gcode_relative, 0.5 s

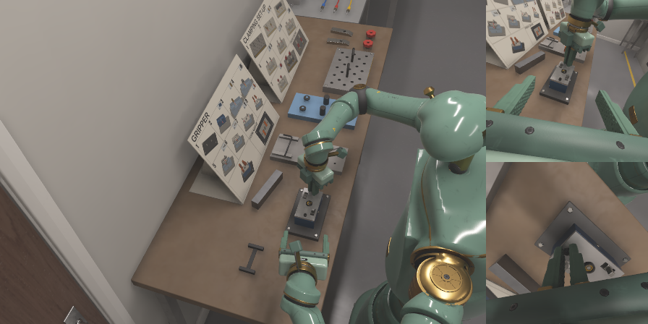R 400 -115 77, 1 0 -100, -81 59 0, 9. L 366 129 194, 17 -92 -34, -98 -18 -1, 90. Base. Camera 244 732 1219, 27 -59 -76, -94 -33 -7

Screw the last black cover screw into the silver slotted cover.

T1 G91 G1 X0.0 Y0.0 Z0.0 A-0.1 B0.0 C-1.1 S23.8
